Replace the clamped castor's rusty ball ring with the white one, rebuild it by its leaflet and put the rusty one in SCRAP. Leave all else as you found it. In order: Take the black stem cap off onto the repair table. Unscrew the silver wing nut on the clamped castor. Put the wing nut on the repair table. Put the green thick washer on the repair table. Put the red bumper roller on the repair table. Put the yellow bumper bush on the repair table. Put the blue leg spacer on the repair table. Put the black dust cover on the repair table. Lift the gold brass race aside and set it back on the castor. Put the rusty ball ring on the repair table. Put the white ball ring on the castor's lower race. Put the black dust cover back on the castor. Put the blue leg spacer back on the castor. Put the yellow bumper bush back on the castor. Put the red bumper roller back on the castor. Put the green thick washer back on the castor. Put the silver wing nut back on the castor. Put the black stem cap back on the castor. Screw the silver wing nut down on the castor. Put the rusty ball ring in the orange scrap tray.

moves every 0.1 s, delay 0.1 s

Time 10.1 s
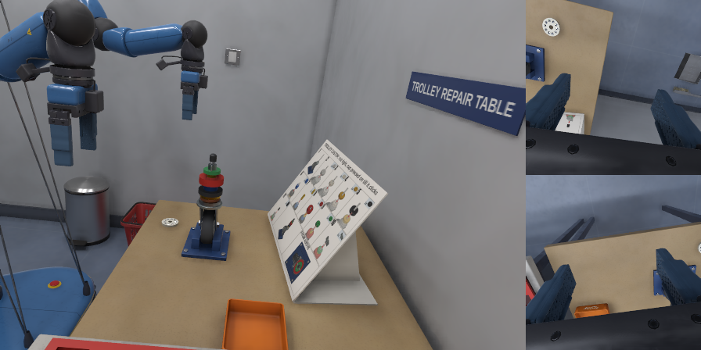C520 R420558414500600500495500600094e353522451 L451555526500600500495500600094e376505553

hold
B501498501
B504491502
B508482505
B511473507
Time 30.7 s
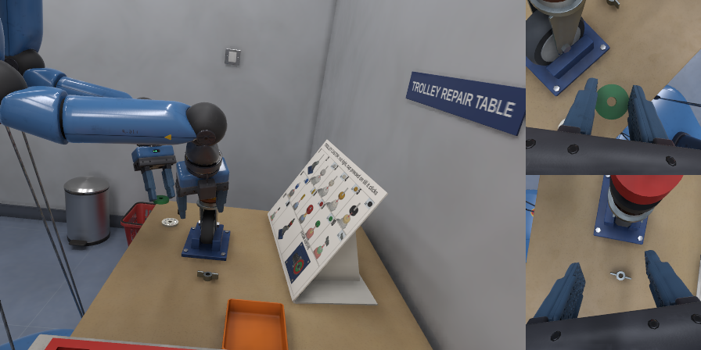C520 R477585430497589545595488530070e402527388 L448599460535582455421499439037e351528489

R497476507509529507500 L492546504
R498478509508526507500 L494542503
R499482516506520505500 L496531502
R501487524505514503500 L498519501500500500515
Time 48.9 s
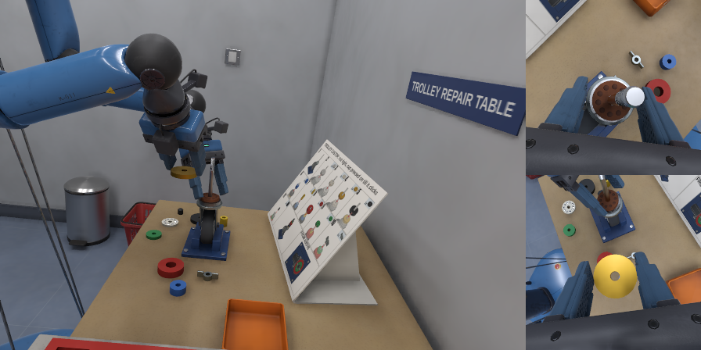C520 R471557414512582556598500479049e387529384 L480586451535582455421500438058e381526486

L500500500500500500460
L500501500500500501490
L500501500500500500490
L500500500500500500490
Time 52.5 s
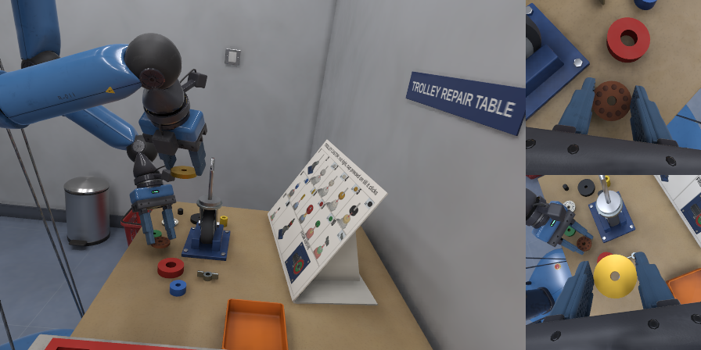C520 R471557414512582556598500479049e387529384 L453618444535582455421500438043e366529487

L499508500
hold
hold
L499500500
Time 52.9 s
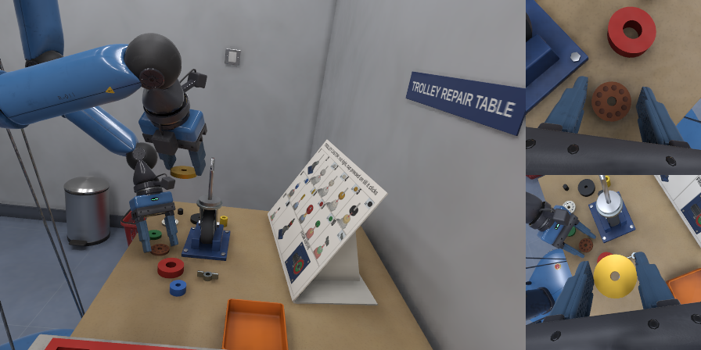C520 R471557414512582556598500479049e387529384 L453622444535582455421500438059e369528487

hold
hold
L500499500
L500495500
L500484500
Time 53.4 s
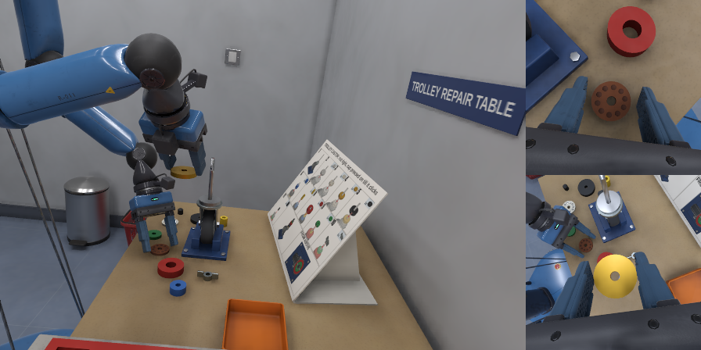C520 R471557414512582556598500479049e387529384 L453621444535582455421500438059e368528487

L500473502
L499471510
L499474520
L499485534
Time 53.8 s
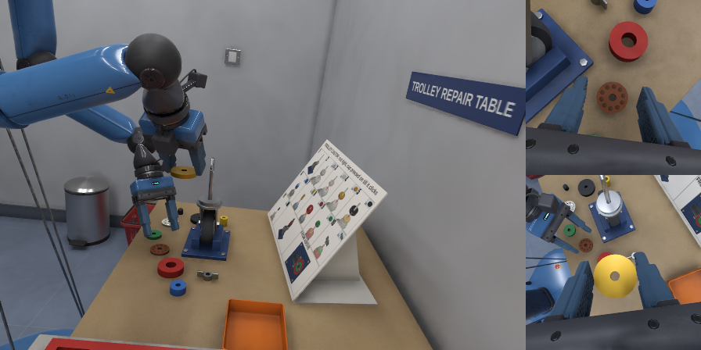C520 R471557414512582556598500479049e387529384 L452610447535582455421500438059e362529488

L498496546
L497501552
L496503554
L497502553
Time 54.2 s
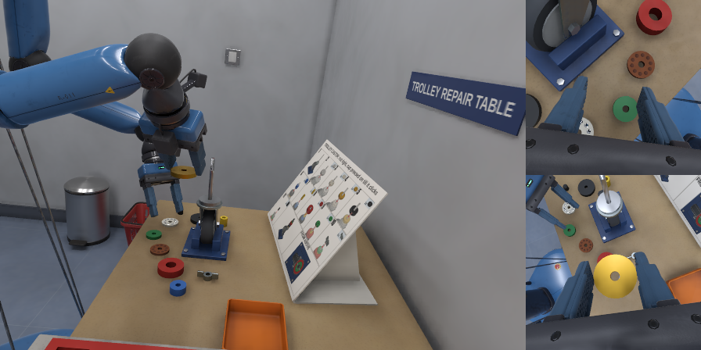C520 R471557414512582556598500479049e387529384 L451608468535582454421499438059e357529489

L497501553
L497500553
L497500553501500500500
L498502550
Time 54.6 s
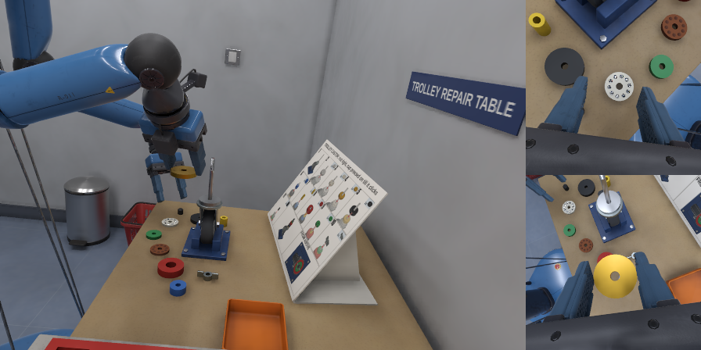C520 R471557414512582556598500479049e387529384 L449608491535582454421500438059e360529489

L498505543
L499510529
L499514515
L499510506
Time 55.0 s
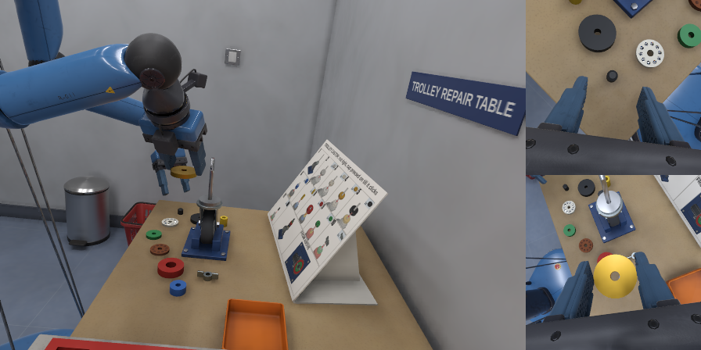C520 R471557414512582556598500479049e387529384 L447611506535582454421500439059e367529493

hold
hold
hold
L500500493
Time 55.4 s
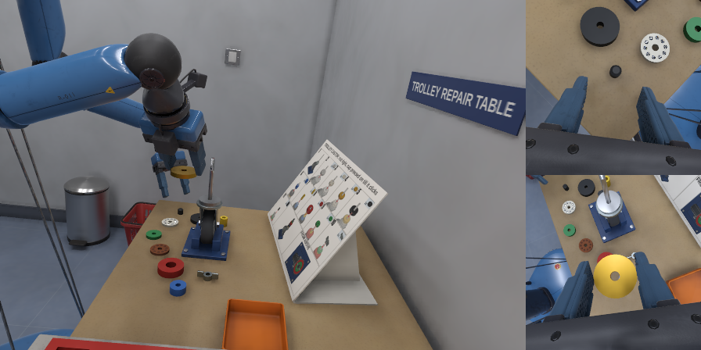C520 R471557414512582556598500479049e387529384 L447613507535582455421500439059e368528494

L500501484
L501502472
L502502462
L501502458
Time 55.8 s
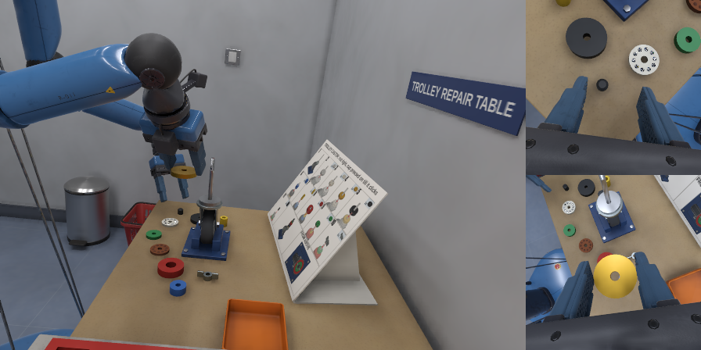C520 R471557414512582556598500479049e387529384 L448614498535582455421500438059e366529492

L501503461
L501507471
L502511482
L503515491
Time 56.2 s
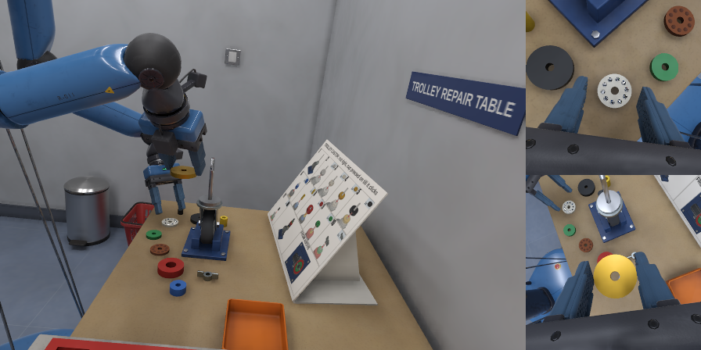C520 R471557414512582556598500479049e387529383 L449616483535582455421500439059e362529489

L503517495499500500460
L501512498500500500460
L500505499500500500460
hold
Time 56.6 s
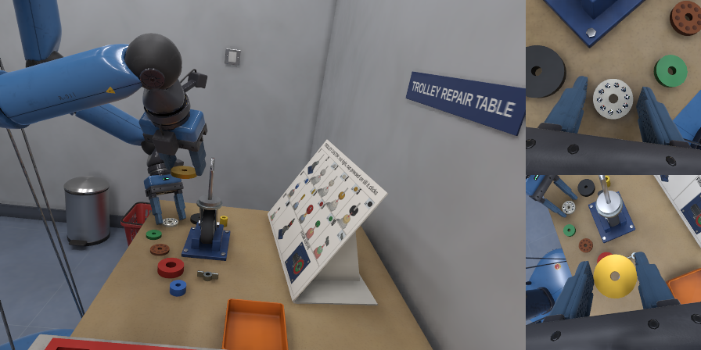C520 R471557414512582556598500479049e387529384 L450622481535582455421500438059e366529490

hold
hold
hold
hold
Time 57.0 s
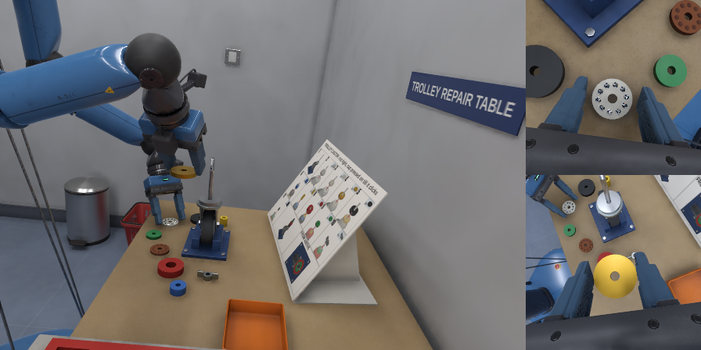C520 R471557414512582556598500479049e387529384 L450622481535582455421500438059e367529490

L500498500
L500488500500500500460
L500475499500500500490
L502463496500500500490
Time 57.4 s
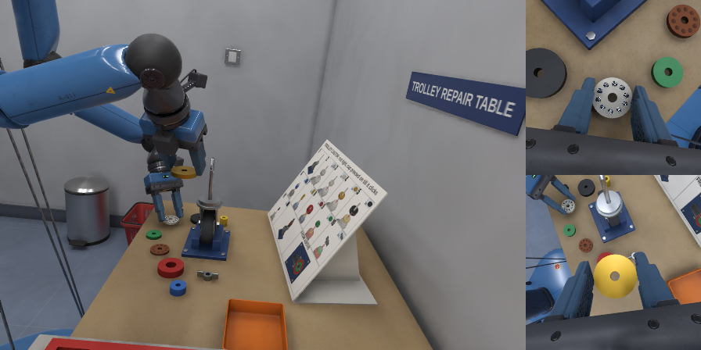C520 R471557414512582556598500479049e387529384 L450619481535582455421500438043e365529490

L505454493500500500490
L509450490
L513449489
L514449488
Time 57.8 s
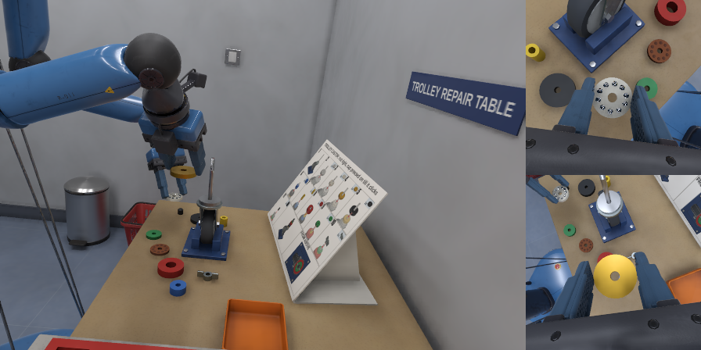C520 R471557414512582556598500479049e387529384 L453599478535582455421500438043e358529488

L513449488
L512449488
L512450487
L514452484
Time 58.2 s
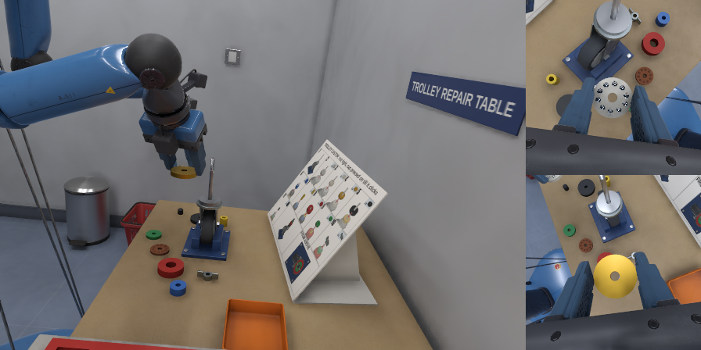C520 R471557414512582556598500479049e387529384 L459576473535582455421500438043e359529489

L519456480
L526467471
L531480465
L532491465
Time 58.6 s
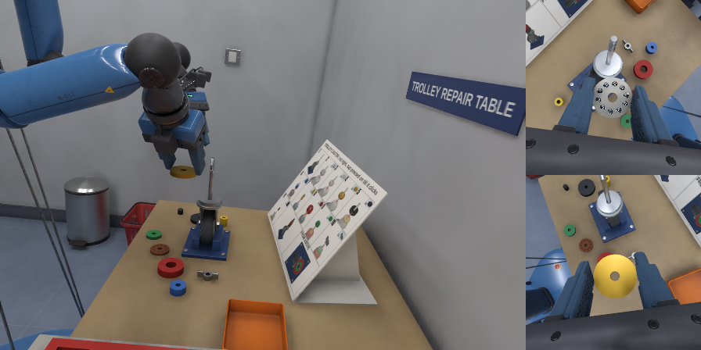C520 R471557414512582556598500479049e387529384 L468559462535582455421500438043e368528489

L529497469
L520500478
L511501488500500499500
hold
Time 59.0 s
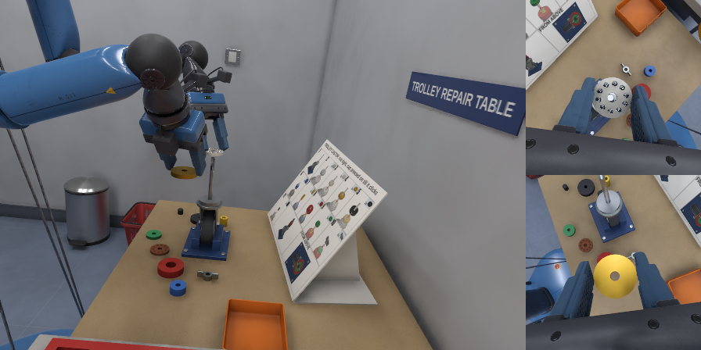C520 R471557414512582556598500479049e387529384 L480558451535582455421499438043e381526486

L500500500
hold
hold
L499500502
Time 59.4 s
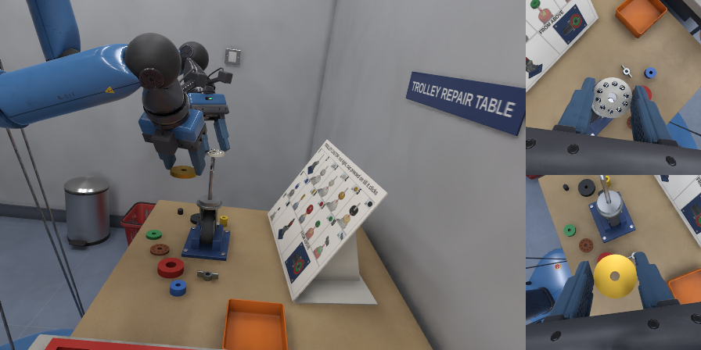C520 R471557414512582556598500479049e387529384 L480558450535582455421500438043e382526486

L498501503
L498502502
L499503501
L500505501
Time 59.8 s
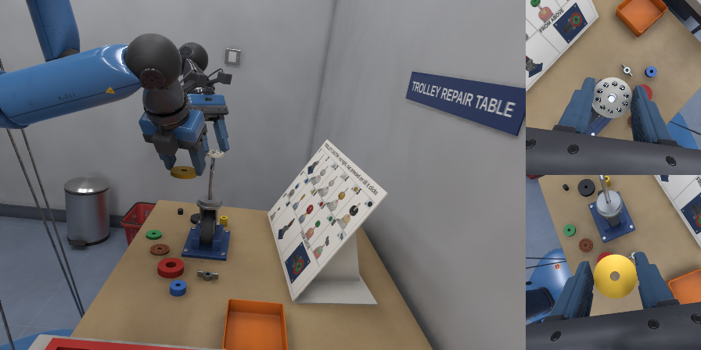C520 R471557414512582556598500479049e387529383 L480559451535582455421500439043e382526486

L500505501
hold
hold
hold
L500515500
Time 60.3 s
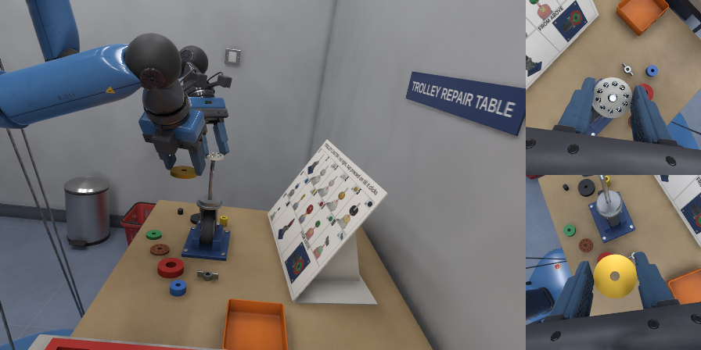C520 R471557414512582556598500479049e387529384 L480561451535582455421500439043e381526486

L500531500
L500545499
L500550498
L500542499
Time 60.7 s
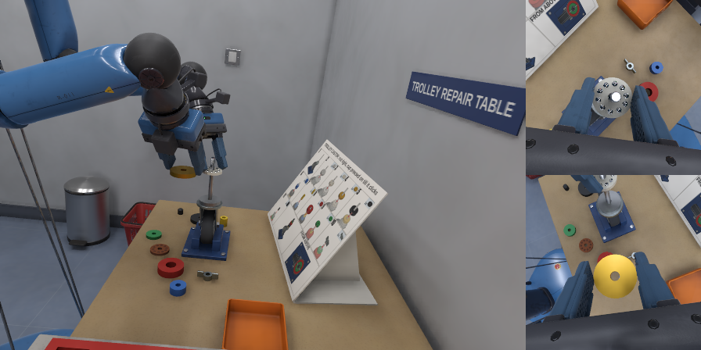C520 R471557414512582556598500479049e387529384 L480573451535582455421500439043e380527487

L500527499500500499515
L499513500500500500500
R500500500 L500504500
R501500505 L500501500
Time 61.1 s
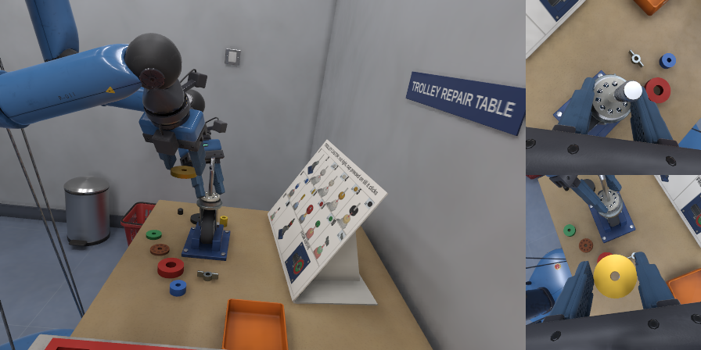C520 R471557414512582556598500479049e387529384 L480586451535582455421500439043e381527486

R502500511
R504500521
R506500531
R508499536501500499490 L499499501
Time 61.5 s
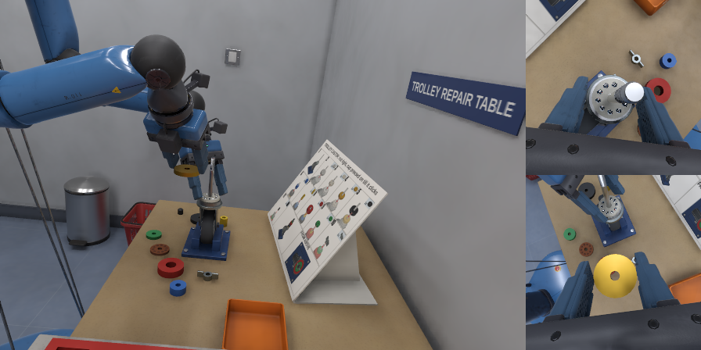C520 R472558421512582556598500479047e389529384 L480587451535582455421500439058e381526486

R509499537501500499490 L498498504
R509499537500500500490 L492498513
R509499536 L484498523
R509499536 L477500535
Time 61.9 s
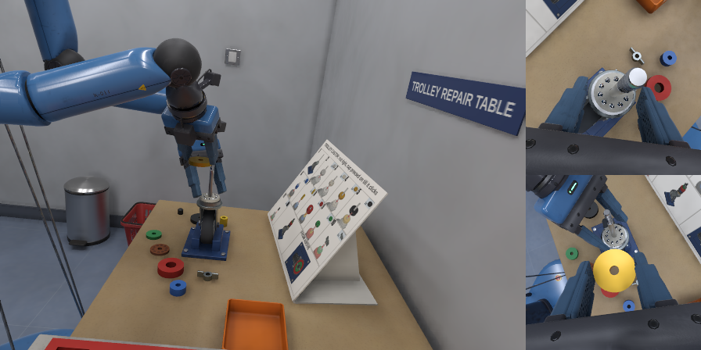C520 R475558436512582556598500479047e393528386 L478586454535582455421500439058e379527487

R509499536 L475504543500500500512
R507499529 L481513545
R505499521 L490523545
R503500512 L497530544
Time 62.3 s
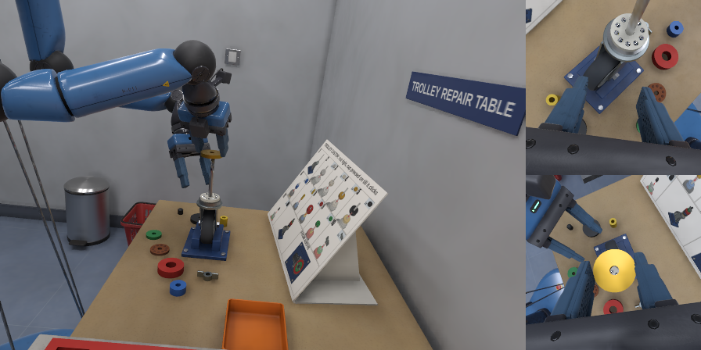C520 R479558451512582556598500479047e399527390 L468588471535582455421500439062e369528490

R502501506 L500532541
R501501503 L500534537
L500535532
L500530520
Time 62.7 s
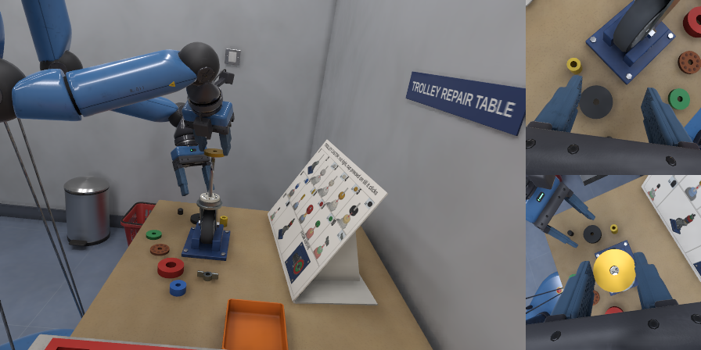C520 R480558455512582556598500479047e401527391 L467603489535582454421499439070e375528493

L499523509
L499512503
L499503500
hold
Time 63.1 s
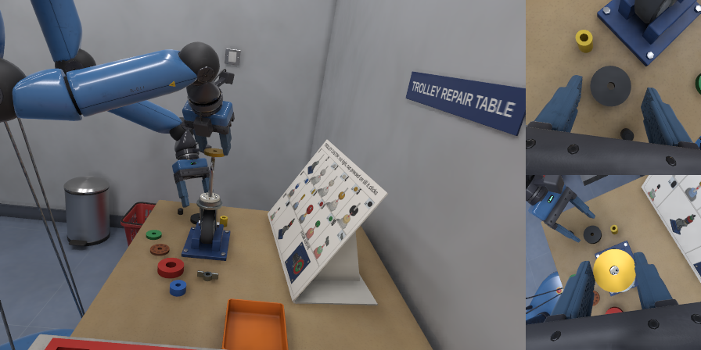C520 R480558455512582556598500479047e401527391 L466613495535582454421499439070e381526497

hold
hold
R500499500
R499499498 L502504498
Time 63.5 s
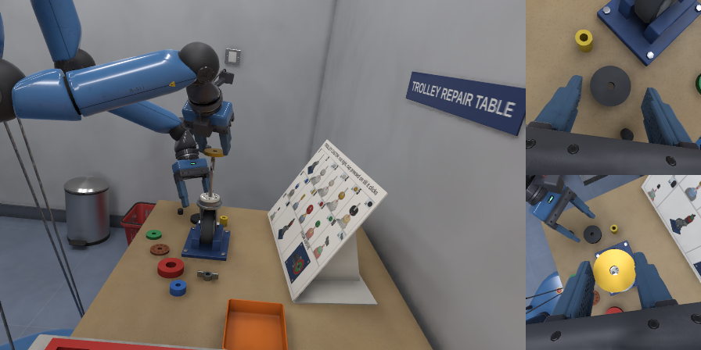C520 R480558455512582556598500479047e401527391 L466613495535582455421500439070e381526497

R498500495 L505511495
R498502495 L508516492
R499503497 L508519491
R500504499 L506515493
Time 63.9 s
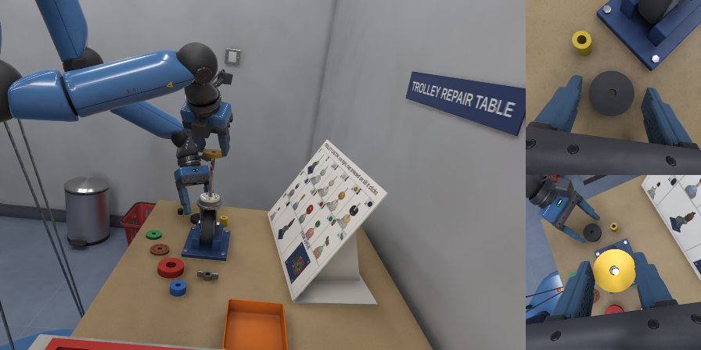C520 R479559453512582556598500479047e400527390 L469619492535582455421500439070e386525498

R500504500 L502507497
R500503500
hold
hold
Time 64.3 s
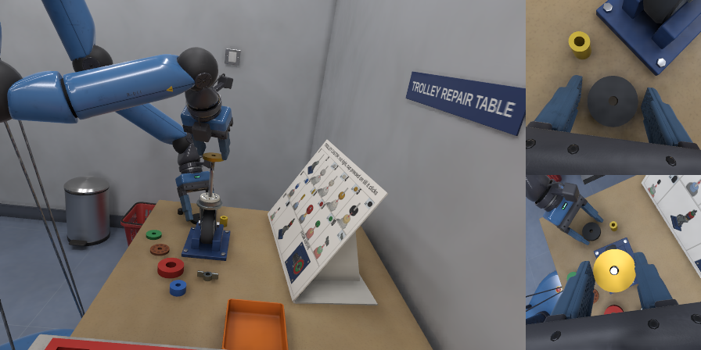C520 R479561453512582556598500479047e400527390 L470622491535582455421500439070e391523499

hold
hold
R500512500 L500502500500500500460
R500526500 L500503500500500500460
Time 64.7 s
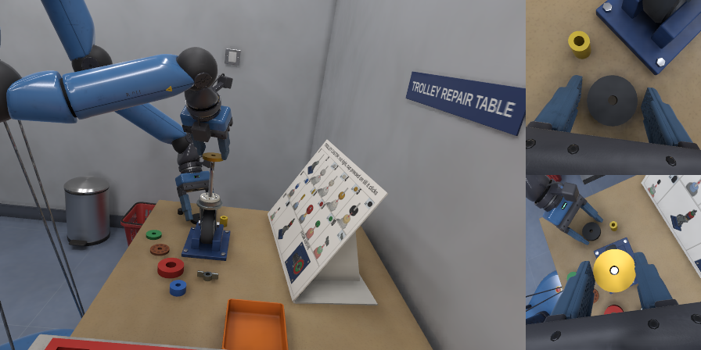C520 R479561453512582556598500479047e400527390 L470622491535582455421500439070e391523499

R499539501 L501501500500500500460
R499545501
R500538500 L500500499500500500460
R500525500500500500515 L500500500500500500490
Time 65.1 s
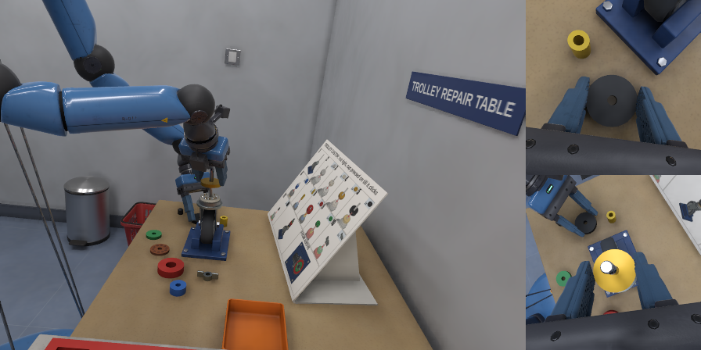C520 R479579453512582556598500479047e399527390 L470622491535582455421500439054e392523499

R500513500 L499500500500500500490
L500498500500500500490
L500488500
L500476500
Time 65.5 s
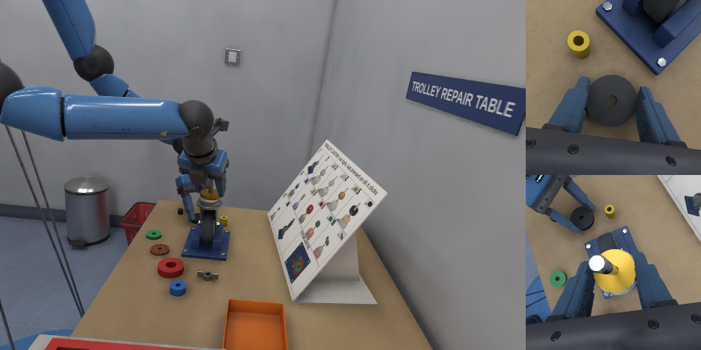C520 R479584453512582556598500479051e399527390 L470621491535582455421499439054e392523499

R499500500 L500463496
L502452491
R499499499 L503448487
R499499495 L504449485
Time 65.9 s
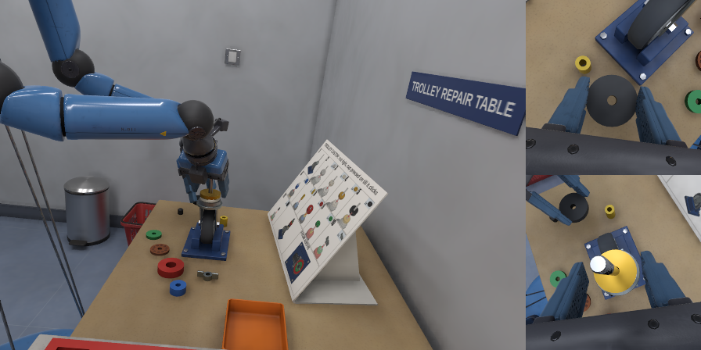C520 R479584453512582556598500479062e399527390 L471604489535582455421500438054e380526495

R497498484 L504450484
R494498471500500500484 L503450483
R490500459 L503449484
R488504452 L503448484
